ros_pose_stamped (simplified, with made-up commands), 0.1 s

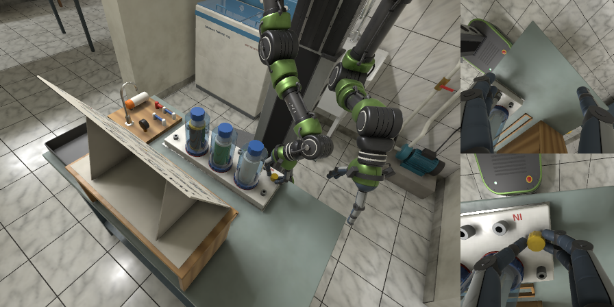R 363 179 63, 0 0 -100, 0 100 0, 22, tips 0 -24 145, 12 16 147, -12 15 148. L 400 384 206, 0 0 -100, 77 64 0, 126, tips 0 75 145, 12 -73 147, -12 -73 147. Base. Camera 907 275 750, -57 -32 -76, -60 79 12
right_pose: {position: {x: 0.3633, y: 0.1788, z: 0.0628}, orientation: {x: 0.001, y: -1.000, z: 0.000, w: 0.000}}
right_gripper: {position: 0.0221}
right_thumb: {thumb_x: 0.0000, thumb_y: -0.0236, thumb_z: 0.1455}
right_index: {index_x: 0.0115, index_y: 0.0161, index_z: 0.1471}
right_middle: {middle_x: -0.0115, middle_y: 0.0151, middle_z: 0.1475}
left_pose: {position: {x: 0.4000, y: 0.3839, z: 0.2064}, orientation: {x: 0.426, y: 0.905, z: -0.002, w: 0.000}}
left_gripper: {position: 0.1261}
left_thumb: {thumb_x: 0.0000, thumb_y: 0.0745, thumb_z: 0.1454}
left_index: {index_x: 0.0115, index_y: -0.0733, index_z: 0.1467}
left_middle: {middle_x: -0.0115, middle_y: -0.0730, middle_z: 0.1470}
base: {forward: 0.0000, left: 0.0000, turn_left: 0.000}

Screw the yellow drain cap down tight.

right_pose: {position: {x: 0.3629, y: 0.1780, z: 0.0610}, orientation: {x: -0.060, y: -0.998, z: 0.001, w: 0.001}}
right_gripper: {position: 0.0051}
right_thumb: {thumb_x: 0.0000, thumb_y: -0.0115, thumb_z: 0.1415}
right_index: {index_x: 0.0115, index_y: 0.0091, index_z: 0.1441}
right_middle: {middle_x: -0.0115, middle_y: 0.0071, middle_z: 0.1435}
left_pose: {position: {x: 0.4000, y: 0.3835, z: 0.2065}, orientation: {x: 0.426, y: 0.905, z: -0.001, w: 0.000}}
left_thumb: {thumb_x: 0.0000, thumb_y: 0.0745, thumb_z: 0.1455}
left_index: {index_x: 0.0115, index_y: -0.0732, index_z: 0.1468}
left_middle: {middle_x: -0.0115, middle_y: -0.0729, middle_z: 0.1470}
base: {forward: 0.0000, left: -0.0001, turn_left: 0.000}
